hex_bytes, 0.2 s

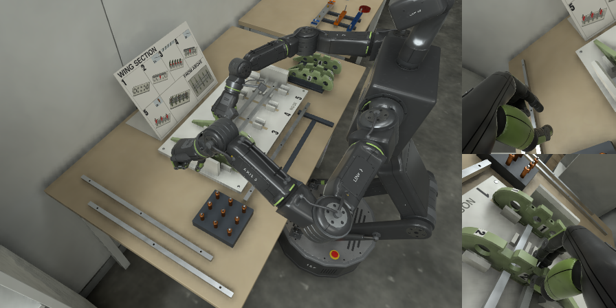R -14 827 782, -4 100 -3, -51 -5 -86, 7, tips 15 36 124, 24 57 125, 6 58 125, -11 42 56, -22 42 51. L -112 698 508, -1 100 -1, 90 1 -43, 12, tips 15 -28 125, 15 -65 125, 7 -44 74, -10 -40 66, -21 -39 60. Base. Camera 884, 0 78 62, 100 0 0

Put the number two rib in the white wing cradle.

8067F9815800800800FFF800800800800800800800800800800800800800800800800800800800800800E28800800800800800800800800800800800800800800800800800800
